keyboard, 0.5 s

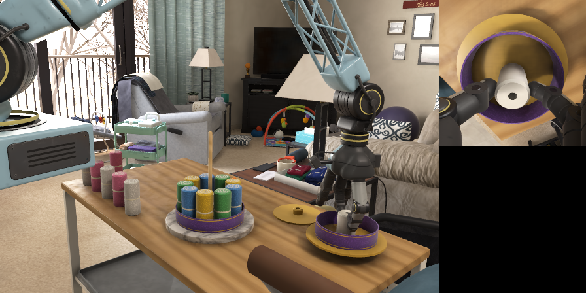R 307 389 890, 0 100 0, -10 0 100, 37, tips 0 -32 175, 30 103 173, 0 29 178, -30 100 175. Camera 473, 0 24 97, 100 -1 0

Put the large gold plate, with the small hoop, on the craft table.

> f10 x15
